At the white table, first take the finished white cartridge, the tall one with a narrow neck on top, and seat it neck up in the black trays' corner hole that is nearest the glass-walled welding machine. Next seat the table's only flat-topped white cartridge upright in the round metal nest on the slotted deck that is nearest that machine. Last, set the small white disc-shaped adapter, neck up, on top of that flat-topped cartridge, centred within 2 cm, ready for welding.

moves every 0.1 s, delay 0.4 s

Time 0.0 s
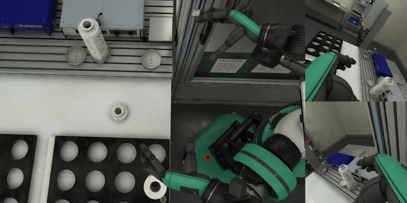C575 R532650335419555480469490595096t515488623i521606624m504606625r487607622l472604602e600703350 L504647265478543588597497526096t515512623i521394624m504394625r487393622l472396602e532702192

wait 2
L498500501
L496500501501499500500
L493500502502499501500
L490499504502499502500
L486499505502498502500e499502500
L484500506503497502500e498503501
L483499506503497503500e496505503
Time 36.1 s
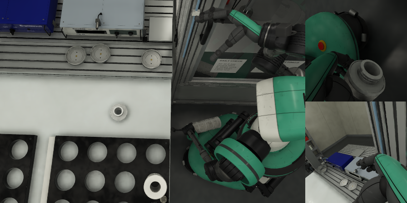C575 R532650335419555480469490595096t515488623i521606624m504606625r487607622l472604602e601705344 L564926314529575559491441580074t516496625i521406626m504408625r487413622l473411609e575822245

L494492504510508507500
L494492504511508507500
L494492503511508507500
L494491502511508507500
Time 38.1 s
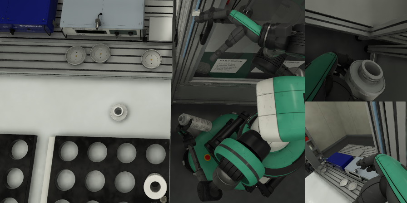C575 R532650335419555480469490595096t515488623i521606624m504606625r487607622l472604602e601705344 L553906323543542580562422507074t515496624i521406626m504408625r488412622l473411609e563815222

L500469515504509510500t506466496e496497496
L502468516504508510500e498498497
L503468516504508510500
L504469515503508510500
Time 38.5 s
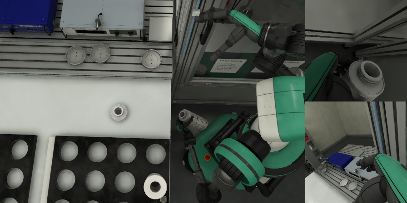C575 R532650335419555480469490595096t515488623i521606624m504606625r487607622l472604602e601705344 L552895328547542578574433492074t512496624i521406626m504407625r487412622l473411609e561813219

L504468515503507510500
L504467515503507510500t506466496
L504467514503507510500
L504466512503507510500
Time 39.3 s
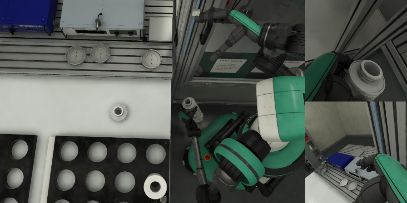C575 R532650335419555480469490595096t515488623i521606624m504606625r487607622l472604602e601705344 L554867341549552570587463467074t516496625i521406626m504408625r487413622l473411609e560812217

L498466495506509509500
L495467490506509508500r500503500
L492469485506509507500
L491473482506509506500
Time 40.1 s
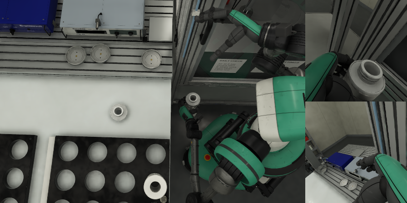C575 R532650335419555480469490595096t515488623i521606624m504606625r487607622l472604602e601705344 L552841338550555567583492445074t516496625i521406626m504408625r488413622l473411609e547802209

hold
L499498499
hold
Lt502466496r500502500
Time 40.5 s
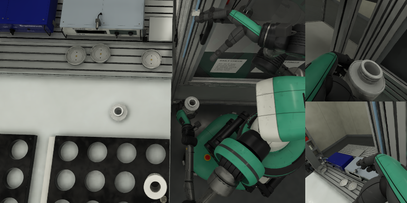C575 R532650335419555480469490595096t515488623i521606624m504606625r487607622l472604602e601705344 L549835330553555565577500437074t516496625i521406626m503408625r487413622l473411609e539789202

R500501500 L500500500
Re497502503 L500501500e500497501
Re496501504 Le502494502
Re495500505 Le504492502
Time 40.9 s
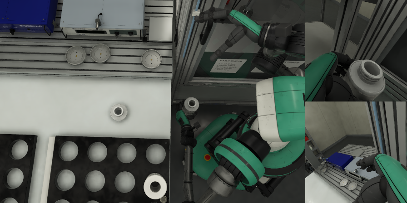C575 R532650335419555480469490595096t515488623i521606624m504606625r487607622l472604602e601705344 L548834330554555564577500436074t516496625i521406626m503408625r487413622l473411609e537787201

Re495501506 L500500499e506491503
R500501500e495500505 Le507490503
Re496500504 L500500499e507489503
Re497500504 L500499499e506489503
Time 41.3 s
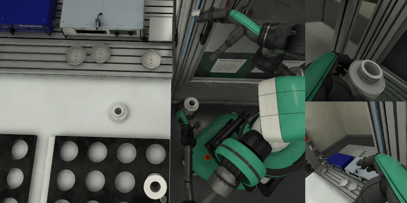C575 R532650335419555480469489595096t515488623i521606624m504606625r487607622l472604602e601705345 L548835330554555564577500436074t515496625i520406626m503408625r487413622l473411609e538786202

R500500500e499499503 Le505490503
R501499500e499498502 Le504492502
R501499500 L500499499
R500499500 Lt501466496r501502500
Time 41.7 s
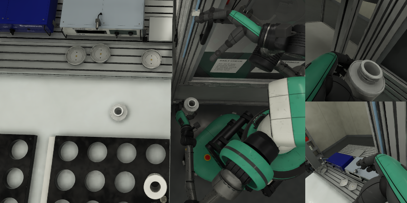C575 R532650335419555480469489595096t515488623i521606624m504606625r487607622l472604602e599705347 L548835330554555564577500436074t515496625i520406626m503408625r487413622l473411609e540782203

hold
hold
L500498500
Lt503466496i500520500r500504500
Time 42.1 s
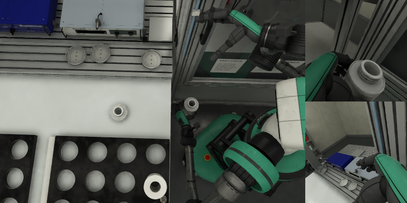C575 R533650335419555480469490595096t515488623i521606624m504606625r487607622l472604602e598704348 L549835330554555564577500436074t515496625i520406626m503408625r487413622l473411609e542778204

hold
R500501500e500501501 L500500500e501497501
Re499501502 Le503495502
Re500500502 Le504493503
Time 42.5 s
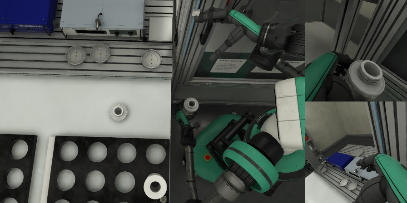C575 R532650335419555480469490595096t515488623i521606624m504606625r487607622l472604602e598704348 L548834330554555564577500436074t514496625i521407626m503408625r488412621l473411609e542778204

Re500500502 L500499499e504492503
Re500500502 L500499499e505490504
Re501499502 Lt504466496m500511499r500503500e506489505
Re502499502 Le506488506
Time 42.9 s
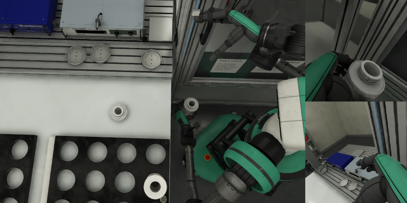C575 R532650335419555480469490595096t515488623i521606624m504606625r487607622l472604602e598704348 L548835330554555564577500436074t514496625i521407626m503408625r487413622l473411609e543777205

Re502499502 L500499499e506488506
R500500500e502498502 Le505488506
Re502498501 L499499499e505490505
R500499500e502498501 Le504492504
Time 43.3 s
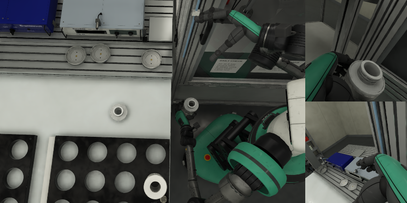C575 R532650335419555480469490595096t515488623i521606624m504606625r487607622l472604602e598704349 L548835330554554564577500436074t514496625i521407626m503408625r487413622l473411609e545774207

L499498500
hold
hold
L500498500
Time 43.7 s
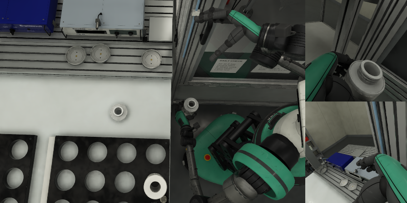C575 R532650335419555480469490595096t515488623i521606624m504606625r487607622l472604602e599704349 L548835330554555564577500436074t515496625i521407626m503408625r487413622l473411609e547769209

hold
hold
R501499499 L503494497500502501500
L506489494499504501500
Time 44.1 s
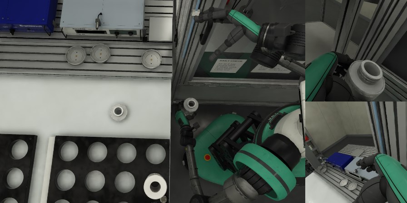C575 R532650335419555480469490595096t515488623i521606624m504606625r487607622l472604602e600703350 L548835330554555564577500436074t515496625i521407626m503408625r487413622l473411609e547768210

L509484491498507502500
L512479488497509503500
L515472486497511503500
L518466484497512503500
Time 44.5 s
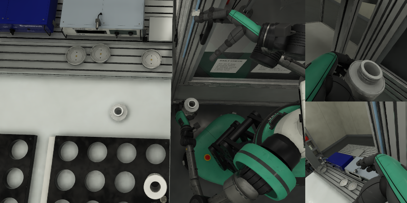C575 R532650335419555480469490595096t515488623i521606624m504606625r487607622l472604602e600703350 L549833329555555563575500434074t515496625i521407626m503408625r487413622l473411609e546767209

L517462485497513503500
L515460488498512502500
L511457492499509501500
L508455496500507500500
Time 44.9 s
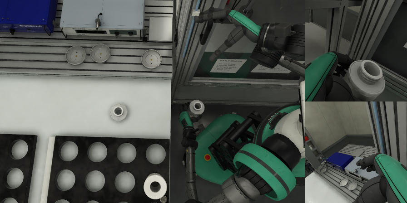C575 R532650335419555480469490595096t515488623i521606624m504606625r487607622l472604602e600703350 L556822322561561551564500423074t515496625i521407626m503408625r487413622l473411609e535753205

L503454501501505499500
L499455505t504466496r501501500
L495456508501500498500e492470501
L493456509502499497500e495473500
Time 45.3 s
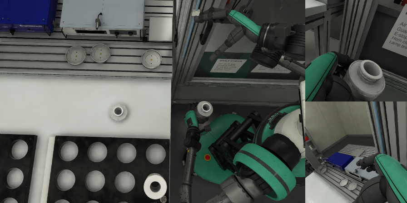C575 R532650335419555480469490595096t515488623i521606624m504606625r487607622l472604602e600703350 L561807318565564541554500416074t515496625i521407626m503408625r487413622l473411609e527740204

L490456510503498497500
L489457510502498497500
L487457510502497497500
L486457508502497497500
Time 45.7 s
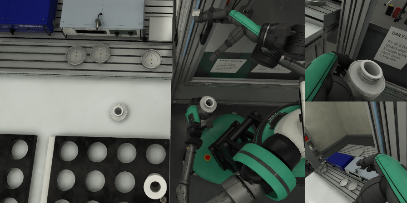C575 R532650335419555480469490595096t515488623i521606624m504606625r487607622l472604602e600703350 L560789320567562540551500414073t516496625i521407626m503408625r488413622l473411609e522726205

L486457506502498498500
L485457505502498498500
L484457503501498498500t502466496r500502500
L484457501501499498500
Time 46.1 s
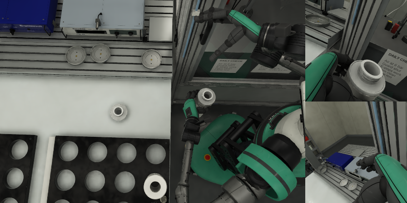C575 R532650335419555480469490595096t515488623i521606624m504606625r487607622l472604602e600703350 L554769325568558545555500417073t516496625i521407626m503408625r488413622l473411609e523717202

L483458499
L482458496501499499500
L483458493501500499500
L483459491
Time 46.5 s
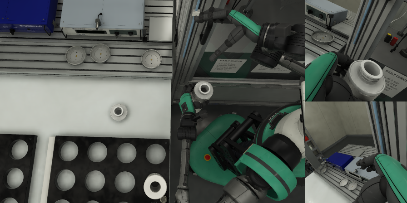C575 R532650335419555480469490595096t515488623i521606624m504606625r487607622l472604602e600703350 L548753326568556547557500418073t516496625i521407626m503408625r488413622l473411609e525715199

L482460489501502500500
L481461487500502500500
L481462484500503500500
L481464481500504500500
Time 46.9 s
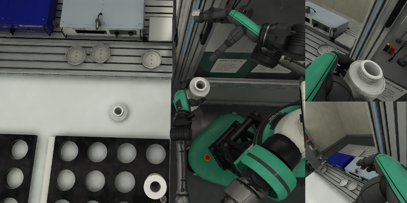C575 R532650335419555480469490595096t515488623i521606624m504606625r487607622l472604602e600703350 L540736324569555548557500418073t515496625i521407626m503408625r488413622l473411609e527712196

L481466478500504501500
L481467475499504502500
L481470472499505502500e502502497
L481473470499506502500e501502498
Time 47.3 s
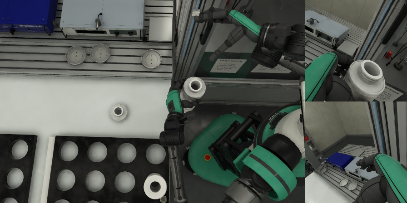C575 R532650335419555480469490595096t515488623i521606624m504606625r487607622l472604602e600703350 L532720318570555545554500416073t515496625i521407626m503408625r488413622l473411609e529711194

L481478468499506502500e501501498
L481481466499507502500e502500497
L481488463499507502500e502501497
L480494462499507502500e503502497
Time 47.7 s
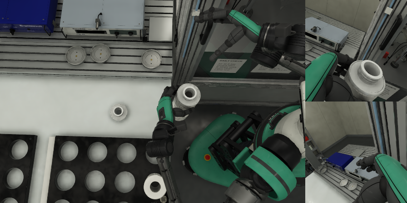C575 R532650335419555480469490595096t515488623i521606624m504606625r487607622l472604602e600703350 L524707307571558540549501413073t515496625i521407626m503408625r488413622l473411609e531711192

L480502462499507502500
L480509462499507502500
L482516464500507501500
L484523467500506501500
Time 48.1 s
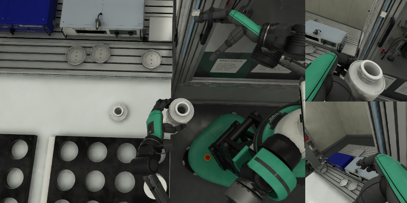C575 R532650335419555480469490595096t515488623i521606624m504606625r487607622l472604602e600703350 L514700290573561532539501408073t515496625i521407626m503408625r488413622l473411609e532711191

L486527472499506501500
L489529478499505500500
L492527484499504500500
L494523489500504500500
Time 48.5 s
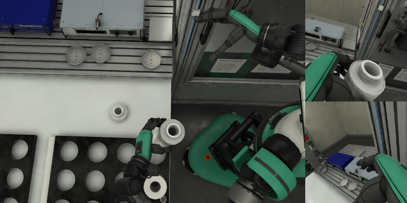C575 R532650335419555480469490595096t515488623i521606624m504606625r487607622l472604602e600703350 L507705276574562525531502405073t515496625i521407626m503408625r488413622l473411609e534712189

L497518493
L498513496500502500500
L500507498
L500501499499500501500
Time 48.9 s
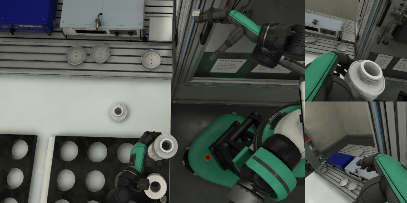C575 R532650335419555480469490595096t515488623i521606624m504606625r487607622l472604602e600703350 L503717267575563520524501403073t515496625i521407626m503408625r488413622l473411609e537713186

hold
hold
hold
hold
